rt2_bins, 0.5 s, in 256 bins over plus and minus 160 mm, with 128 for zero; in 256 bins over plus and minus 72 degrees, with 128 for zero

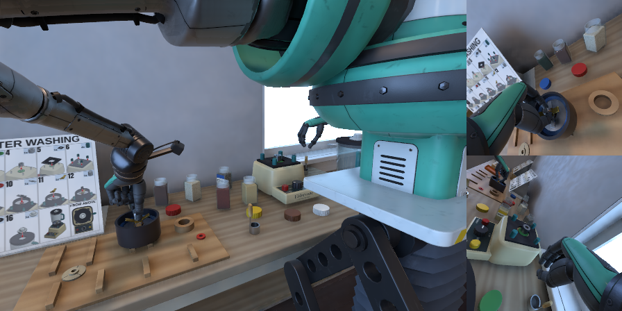R 539 -271 150, 12 24 -96, 42 87 26, 10, tips 15 35 124, 21 59 125, 4 60 125, -12 60 122, -27 62 109. L 362 404 73, 0 0 -100, -96 -28 0, 2, tips 16 -35 123, 17 -59 124, 6 -45 63, -10 -43 56, -22 -42 51. Base. Camera -214 372 343, 90 -36 -24, -38 -92 -3

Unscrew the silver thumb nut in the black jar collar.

0 128 128 128 128 128 128 229 128 128 128 128 128 128 128 128 128 128 128 128 128 128 128 128 128 128 128 128 159 255 128 128 128 128 128 128 128 128 128 128 128 128 128 128 128 128 128 128
